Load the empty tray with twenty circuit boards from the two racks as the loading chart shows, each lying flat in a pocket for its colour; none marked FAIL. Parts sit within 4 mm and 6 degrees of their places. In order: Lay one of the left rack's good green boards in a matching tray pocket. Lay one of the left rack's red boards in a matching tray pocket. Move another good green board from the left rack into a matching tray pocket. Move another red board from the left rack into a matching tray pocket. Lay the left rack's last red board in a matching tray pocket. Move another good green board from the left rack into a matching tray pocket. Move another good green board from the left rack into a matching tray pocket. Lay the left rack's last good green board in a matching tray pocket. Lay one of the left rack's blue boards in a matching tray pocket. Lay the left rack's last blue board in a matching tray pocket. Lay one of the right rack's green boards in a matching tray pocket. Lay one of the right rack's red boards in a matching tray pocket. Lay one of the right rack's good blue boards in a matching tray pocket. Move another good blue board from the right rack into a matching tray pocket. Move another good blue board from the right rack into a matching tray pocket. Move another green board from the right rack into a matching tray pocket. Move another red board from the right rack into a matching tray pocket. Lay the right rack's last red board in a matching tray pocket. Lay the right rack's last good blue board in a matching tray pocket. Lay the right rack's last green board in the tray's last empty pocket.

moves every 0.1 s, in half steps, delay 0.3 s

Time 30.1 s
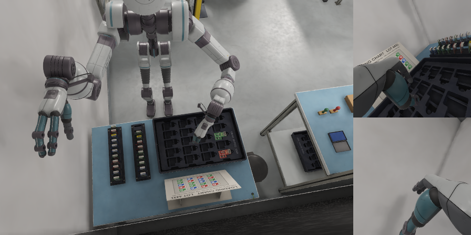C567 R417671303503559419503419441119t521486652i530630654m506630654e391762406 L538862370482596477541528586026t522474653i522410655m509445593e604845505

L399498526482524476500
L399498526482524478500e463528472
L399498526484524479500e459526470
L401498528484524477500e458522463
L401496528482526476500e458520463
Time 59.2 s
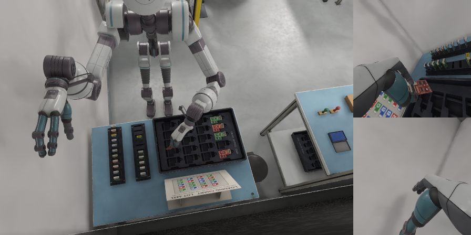C567 R417671303504559419503419441119t521486652i530630654m506630654e391762406 L510846356489595469556531577013t521466653i523421655m509445578e580855479

L581526491518476524500e502510523
L579528491518474524500
L579528491518474524500
L579530493518474524500
L581532493516474523500
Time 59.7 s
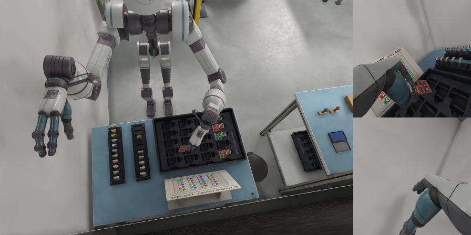C567 R417671303503559419503419441119t521486652i530630654m506630654e391762406 L532852354472594481529527592013t521466653i523421655m509445578e583857487

L579532493516476523500
L579532493518476524500
L581536493518476524500
L581538493516476521500
L573534494511482514500
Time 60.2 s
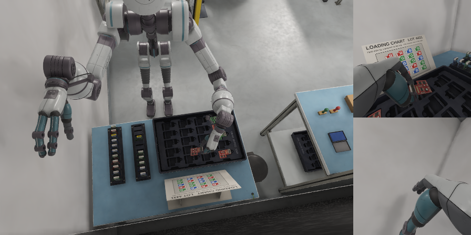C567 R417671303503559419503419441119t521486652i530630654m506630654e391762406 L552860352454588487502515599013t521466653i523421655m509445578e584858491

L560526495507490507500
L539518497504494503500
L521510498
hold
hold
